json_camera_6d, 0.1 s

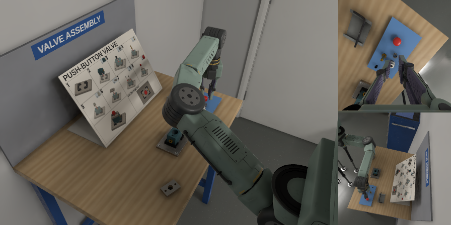R 153 -79 1114, -3 75 66, 100 0 4, 20. Base. Camera 1628, 3 -74 -67
{"arm": {"position": [0.153, -0.079, 1.114], "rotation": [-0.035, -0.659, 0.751, 0.999, -0.004, 0.043], "gripper": 0.020}, "base": [0.000, 0.000, 0.000]}

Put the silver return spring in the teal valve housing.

{"arm": {"position": [0.154, -0.074, 1.123], "rotation": [-0.052, -0.665, 0.745, 0.998, -0.014, 0.057], "gripper": 0.020}, "base": [0.000, 0.000, 0.000]}
